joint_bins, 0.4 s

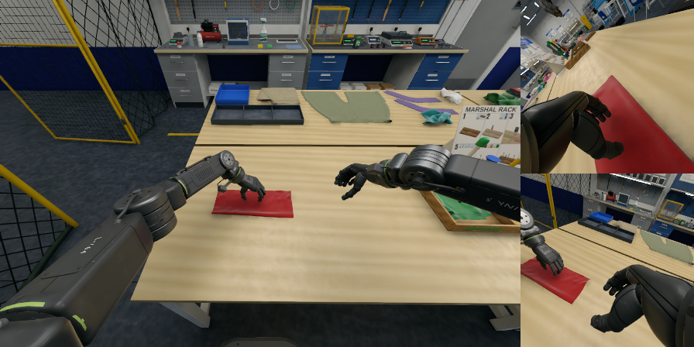R joints 101 75 -110 121 -105 43 -118, 484 -233 224, -8 42 -90, 100 -1 -9, 44, tips 12 11 105, 18 67 105, 3 68 105, -11 68 102, -23 69 92. L joints 65 9 -79 37 108 -62 -79, 596 30 34, 0 0 -100, 4 100 0, 43, tips 12 -11 104, 18 -67 105, 3 -67 105, -11 -68 102, -23 -70 92. Torso joints 765. Base. Head 0 45. Camera 136 -2 637, 70 0 -71, 0 -100 0

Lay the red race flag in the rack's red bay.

128 128 128 128 128 128 128 139 128 128 128 128 128 128 128 128 128 128 128 128 128 128 128 127 127 129 125 128 128 126 136 128 128 128 128 128 128 128 128 128 128 128 128 128 128 128 128 128 128 128 128 128
